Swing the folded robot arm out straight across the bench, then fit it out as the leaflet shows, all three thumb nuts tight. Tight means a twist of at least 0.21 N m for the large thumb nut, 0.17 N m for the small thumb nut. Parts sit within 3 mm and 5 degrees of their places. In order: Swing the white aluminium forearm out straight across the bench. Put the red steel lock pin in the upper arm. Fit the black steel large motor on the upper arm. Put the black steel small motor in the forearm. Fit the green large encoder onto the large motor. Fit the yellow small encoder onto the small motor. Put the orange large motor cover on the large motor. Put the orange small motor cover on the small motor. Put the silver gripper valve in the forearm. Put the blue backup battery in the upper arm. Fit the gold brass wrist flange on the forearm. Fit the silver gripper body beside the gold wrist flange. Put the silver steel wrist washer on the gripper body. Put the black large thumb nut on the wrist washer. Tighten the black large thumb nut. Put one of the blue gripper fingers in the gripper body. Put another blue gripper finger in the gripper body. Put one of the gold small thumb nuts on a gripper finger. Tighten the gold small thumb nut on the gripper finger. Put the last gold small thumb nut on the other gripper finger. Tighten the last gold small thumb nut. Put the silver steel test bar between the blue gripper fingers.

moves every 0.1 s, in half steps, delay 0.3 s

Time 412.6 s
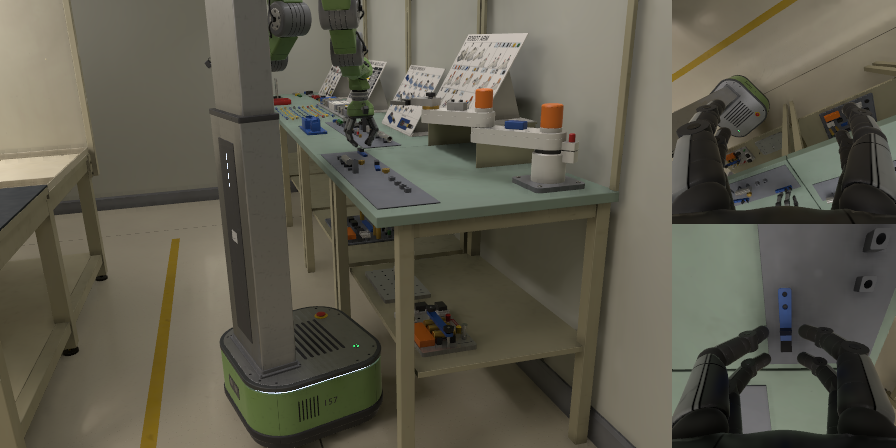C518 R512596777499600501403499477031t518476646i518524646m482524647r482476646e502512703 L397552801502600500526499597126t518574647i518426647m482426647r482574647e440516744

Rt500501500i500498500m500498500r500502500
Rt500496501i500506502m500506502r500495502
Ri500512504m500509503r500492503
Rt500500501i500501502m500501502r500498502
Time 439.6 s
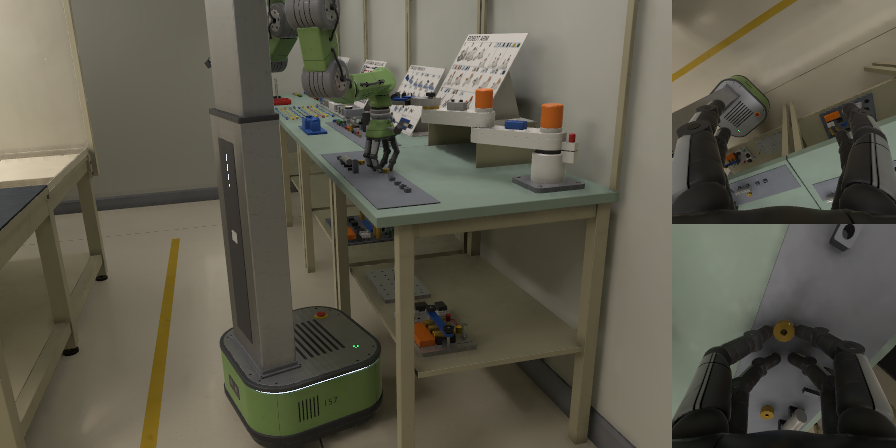C518 R524600699498600501422499437023t519481646i518520646m482510647r482489647e487528633 L396552801502600500526499597126t518574647i518426647m482426647r482574647e440517745

Rt500508498i500487496m500490495r500511495
Rt500504501i500494500m500497500r500503500
Rt500503499i500495499m500494498r500506498
Rt500508497i500488496m500487494r500513494
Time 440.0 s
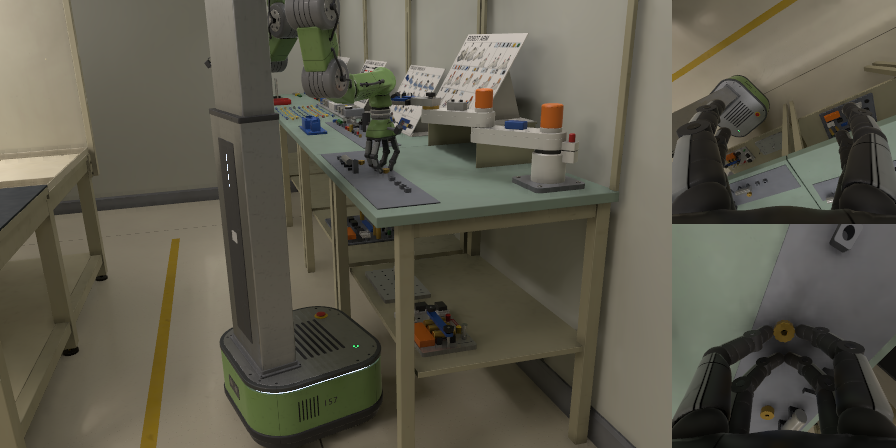C518 R524600699498600501422499437021t519482646i518519646m482507647r482493647e486528633 L396552801502600500526499597126t518574647i518426647m482426647r482574647e440517745

Rt500513494i500480491m500480489r500520489
hold
Rt500514494i500480492m500479489r500521489
R500498500
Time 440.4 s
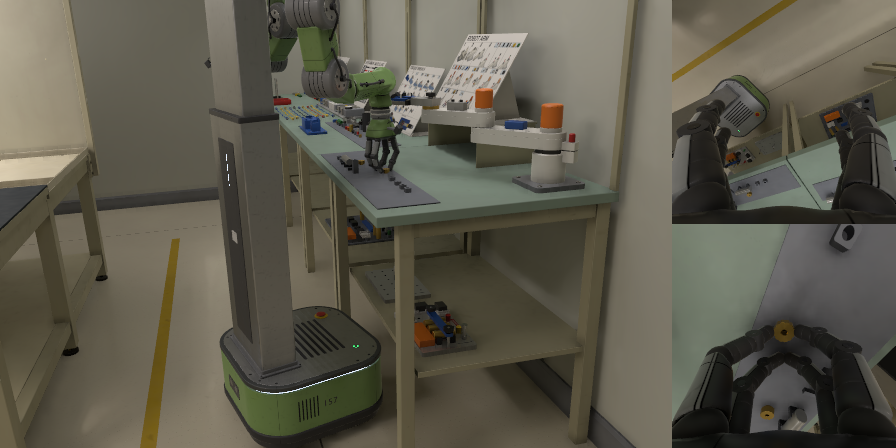C518 R524600699498600501422499437019t519483646i518518647m482506646r482494647e486528633 L396552801502600500526499597126t518574647i518426647m482426647r482574647e440517745

R500488500
R500474500
R501460498
R501452498
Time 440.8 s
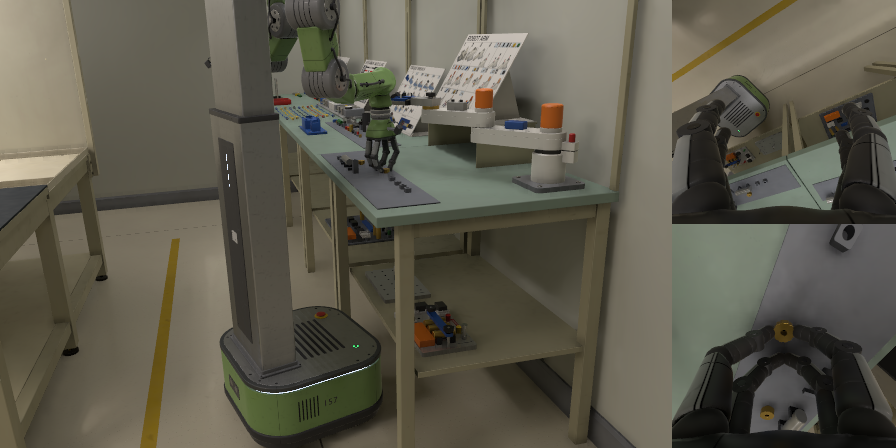C518 R524600699498600501422499437018t519484646i518517646m482505646r482495646e486527633 L396552801502600500526499597126t518574647i518426647m482426647r482574647e440517745

R502456499
R500468500
R499482498
hold
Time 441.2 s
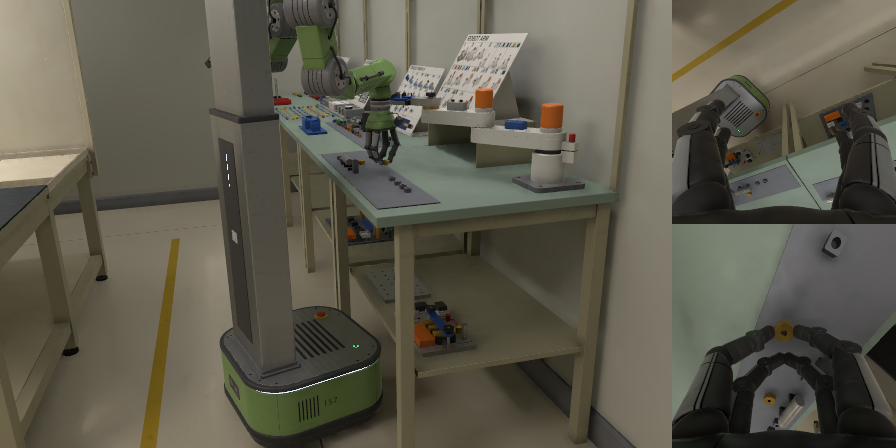C518 R524591699498600501422500437018t519484646i518517646m482505646r482495646e486526632 L396552801502600500526499597126t518574647i518426647m482426647r482574647e440517745

hold
hold
R497482505500504500500
R495458512500508500500
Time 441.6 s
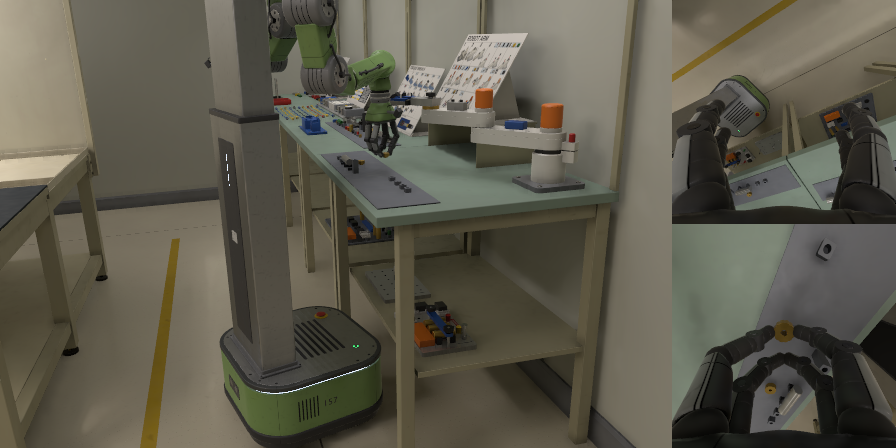C518 R524588699498600501422499437018t519484646i518517646m482505646r482495646e486525632 L396552801502600500526499597126t518574647i518426647m482426647r482574647e440517745

R495430520500514500500
R496410522500520500500
R501394525500524500500
R507390523498528501500
